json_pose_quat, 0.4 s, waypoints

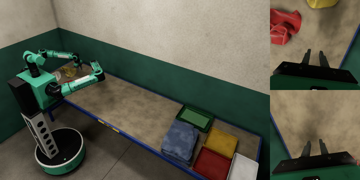R 673 -134 173, 14 0 -99, -99 -1 -14, 30. L 669 166 171, 14 0 -99, 99 1 14, 30. Base. Camera -596 -1556 1470, 64 44 -63, 57 -82 0
{"right": {"position": [0.673, -0.134, 0.173], "rotation": [0.050, -0.709, 0.702, -0.047], "gripper": 0.030}, "left": {"position": [0.669, 0.166, 0.171], "rotation": [0.048, 0.703, 0.708, 0.048], "gripper": 0.030}, "base": [0.000, 0.000, 0.000]}

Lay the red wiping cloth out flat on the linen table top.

{"right": {"position": [0.673, -0.135, 0.173], "rotation": [0.047, -0.709, 0.702, -0.043]}, "left": {"position": [0.669, 0.164, 0.171], "rotation": [0.046, 0.704, 0.708, 0.048]}, "base": [-0.001, 0.007, 0.000]}
